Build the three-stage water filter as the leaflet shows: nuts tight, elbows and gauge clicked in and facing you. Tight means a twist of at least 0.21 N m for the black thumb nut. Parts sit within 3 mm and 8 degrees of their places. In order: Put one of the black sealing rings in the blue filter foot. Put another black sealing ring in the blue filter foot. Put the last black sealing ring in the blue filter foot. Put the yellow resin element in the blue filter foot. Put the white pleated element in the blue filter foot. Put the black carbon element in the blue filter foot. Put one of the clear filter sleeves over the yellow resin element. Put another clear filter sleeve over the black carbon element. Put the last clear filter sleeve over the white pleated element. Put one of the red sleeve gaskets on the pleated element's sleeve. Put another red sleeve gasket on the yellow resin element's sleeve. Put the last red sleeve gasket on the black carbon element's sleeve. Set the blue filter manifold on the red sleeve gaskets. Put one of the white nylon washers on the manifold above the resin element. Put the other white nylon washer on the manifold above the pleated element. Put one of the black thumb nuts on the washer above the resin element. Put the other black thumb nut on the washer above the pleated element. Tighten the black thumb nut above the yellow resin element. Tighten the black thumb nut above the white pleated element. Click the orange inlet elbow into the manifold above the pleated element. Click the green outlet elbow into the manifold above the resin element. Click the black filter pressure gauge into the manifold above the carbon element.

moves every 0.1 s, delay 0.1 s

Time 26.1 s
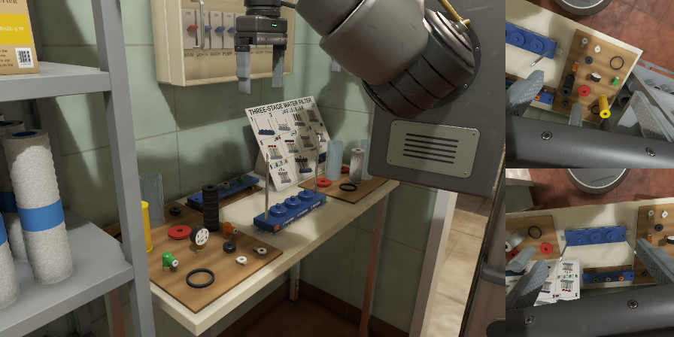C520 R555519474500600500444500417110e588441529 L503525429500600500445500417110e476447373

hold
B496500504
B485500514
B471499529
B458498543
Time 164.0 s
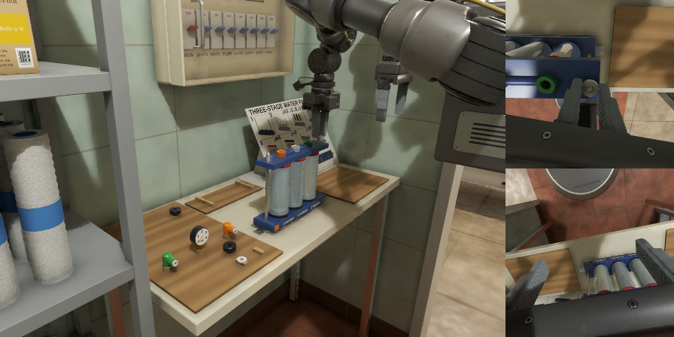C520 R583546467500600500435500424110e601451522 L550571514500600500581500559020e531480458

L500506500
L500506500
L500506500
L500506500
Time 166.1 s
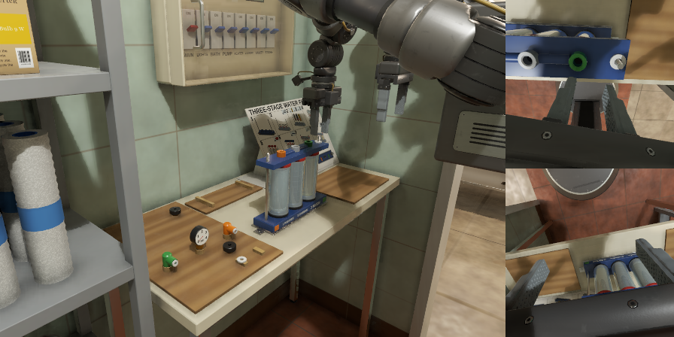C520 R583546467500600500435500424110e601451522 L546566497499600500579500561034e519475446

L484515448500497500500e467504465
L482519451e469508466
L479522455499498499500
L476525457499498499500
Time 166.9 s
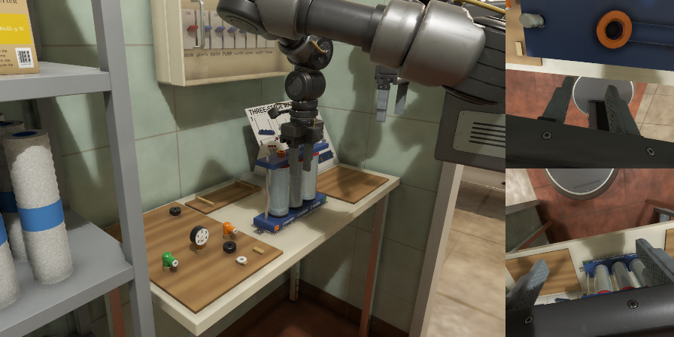C520 R583546467500600500435500424110e601451522 L527585462500600500574500567040e496487418

L467527465500498500500
L466526463500498500500
L467523463500498500500
L467522462500497501500
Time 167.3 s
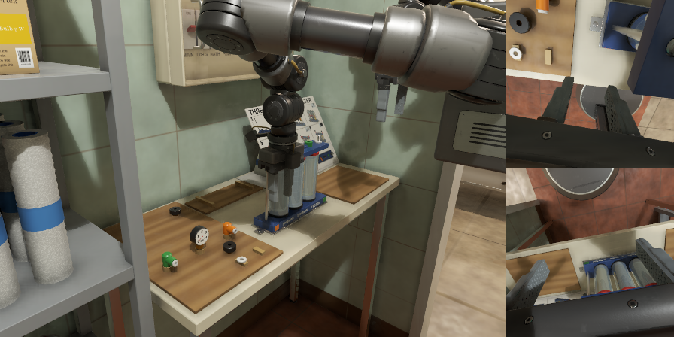C520 R583546467500600500435500424110e601451522 L513595447500600500573500569040e489495400

L467521461
L469519461500498500500
L470518463500498500500e498519455
L472516466500498500500
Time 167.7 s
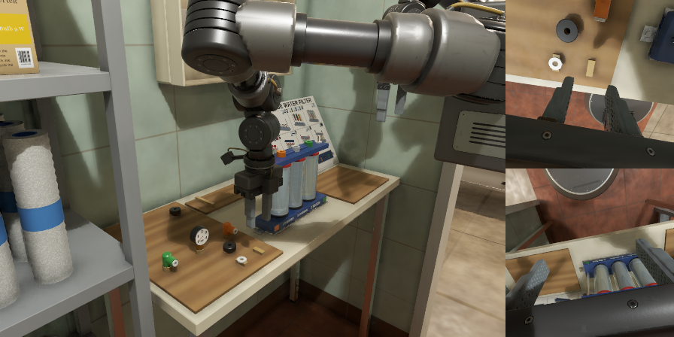C520 R583546467500600500435500424110e601451522 L500604432500600500570500571040e487502382

L479512474499498500500
L488506486
L495502494
L499500499500500501500
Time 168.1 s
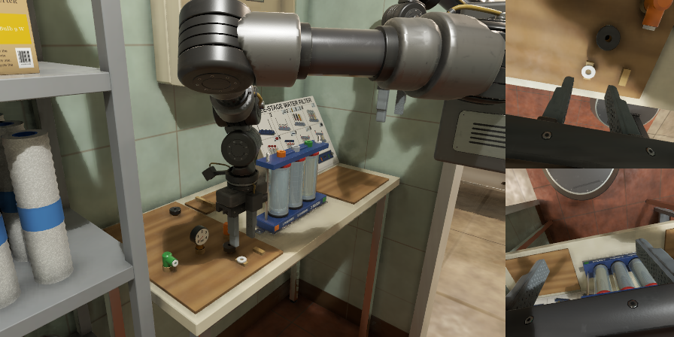C520 R583546467500600500435500424110e601451522 L494607424501600500569500572040e487505374

hold
L500500500
hold
L500509500
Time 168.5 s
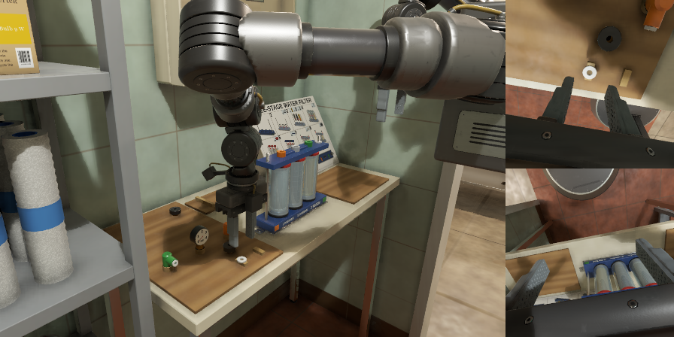C520 R583546467500600500435500424110e601451522 L494607424500600500569500572040e487505374

L500523500
L500530500
L500529500
L500520500
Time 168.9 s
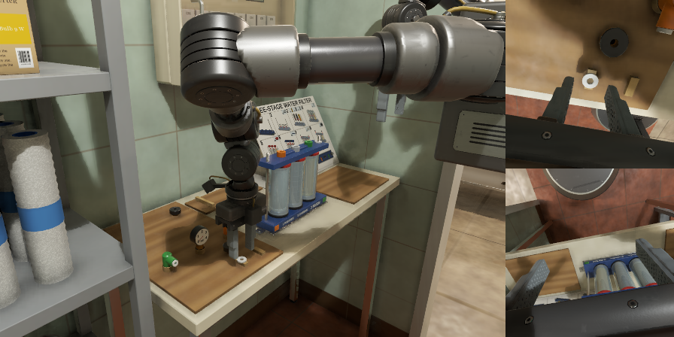C520 R583546467500600500435500424110e601451522 L493617424500600500569500572040e487511376

L501509500
hold
L501499500500500500472
hold
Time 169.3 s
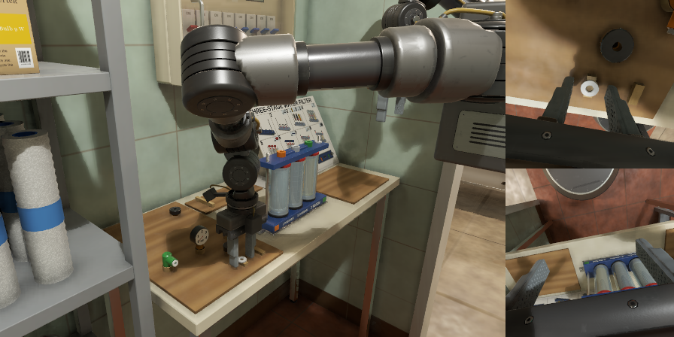C520 R583546467500600500435500424110e601451522 L494620424500600500569500572040e487513376

hold
hold
hold
hold
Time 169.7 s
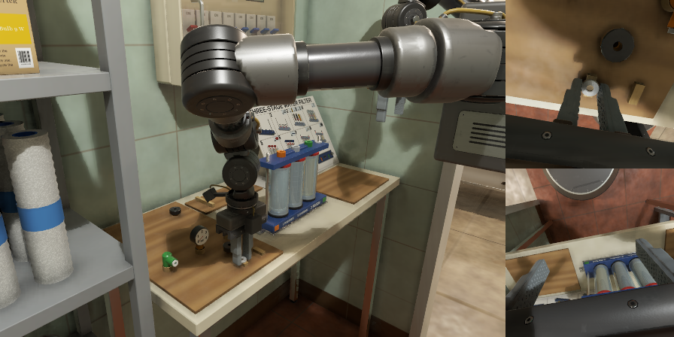C520 R583546467500600500435500424110e601451522 L494620424500600500569500572021e487513376

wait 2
L500488499
L500476498
L499462492
L500454487500500500500
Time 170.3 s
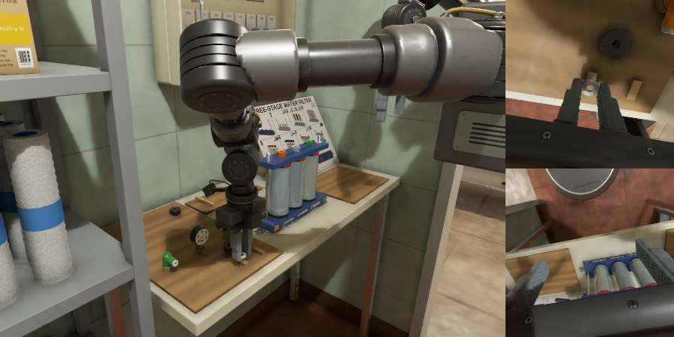C520 R583546467500600500435500424110e601451522 L494613423500600500569500572021e487508372

L501447490
L503445498
L506447511
L508451523
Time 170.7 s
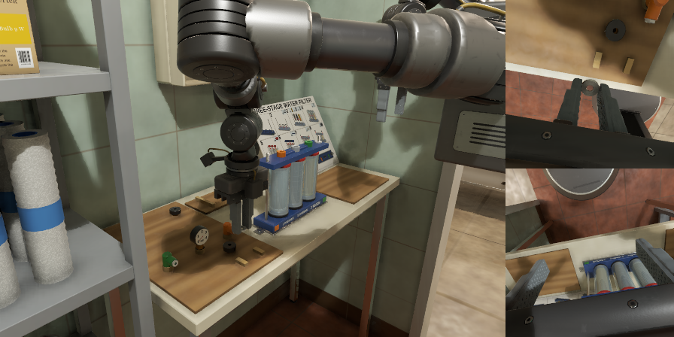C520 R583546467500600500435500424110e601451522 L494592420499600501569500572021e489496366

L510456533e501468529
L512460540e504461540
L514466544e506464545
L515471548e507472547
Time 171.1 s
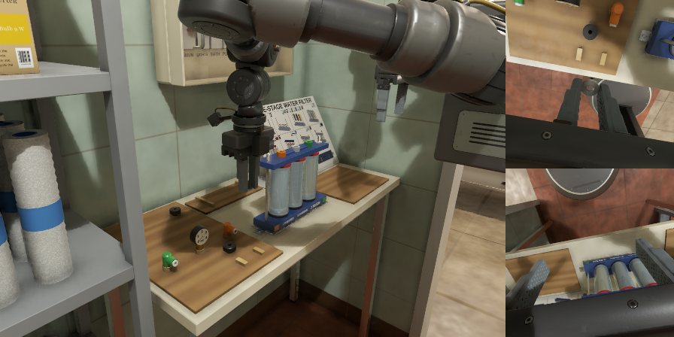C520 R583546467500600500435500424110e601451522 L498575434500600500569500572021e490482381

L516478549
L516483552
L517490553
L516496550500500500500
